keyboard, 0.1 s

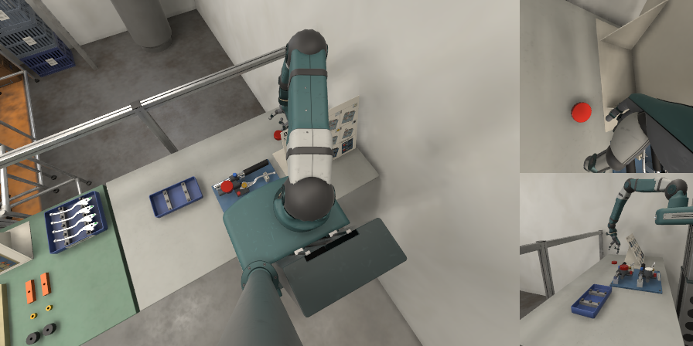R 88 869 620, -56 83 -4, 74 49 -47, 47, tips 15 4 124, 15 90 126, 6 43 74. Base. Head -25 68. Camera 1002, 0 93 37, 100 0 0

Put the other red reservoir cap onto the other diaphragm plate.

> d2 f6 w1 k4 e4 l2
